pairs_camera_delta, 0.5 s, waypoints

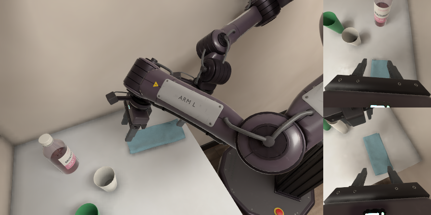R 62 27 701, -41 60 68, -4 -76 65, 60. L -115 74 673, -39 69 61, -29 -72 63, 60. Camera 1445, -5 -64 -76

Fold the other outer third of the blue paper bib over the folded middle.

done
